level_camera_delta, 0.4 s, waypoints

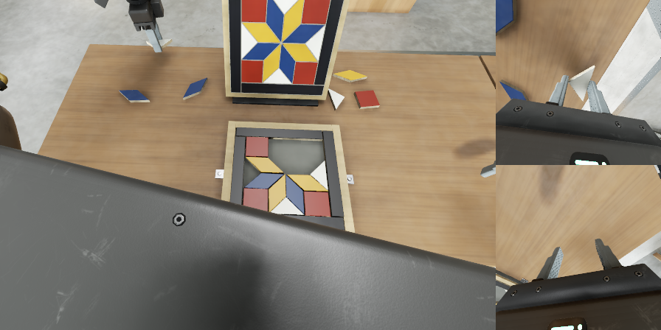R 517 418 151, -1 100 0, 80 0 -60, 62. L -263 449 592, 0 100 1, -14 -1 99, 37. Base. Head 14 66. Camera 506, 0 91 41, 100 0 0

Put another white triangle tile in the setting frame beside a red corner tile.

R500500500 L551496354500507500497 B500500500
